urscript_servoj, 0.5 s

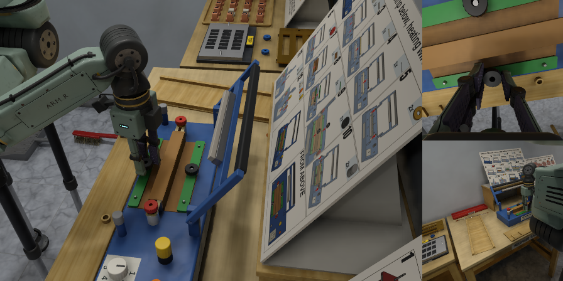R joints 93 85 -68 122 97 -111 42, 551 -226 88, 0 0 -100, -21 -98 0, 25. Torso joints 602. Base. Camera 793 -822 660, -13 76 -64, 99 14 -4
servoj([1.6166, 1.4762, -1.1910, 2.1276, 1.6947, -1.9381, 0.7304])
rq_move(201)
set_torso([0.602])
set_base([0.000, 0.000, 0.0000])

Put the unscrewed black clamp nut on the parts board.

servoj([1.6001, 1.4374, -1.1656, 2.1254, 1.6749, -1.9808, 0.1806])
rq_move(254)
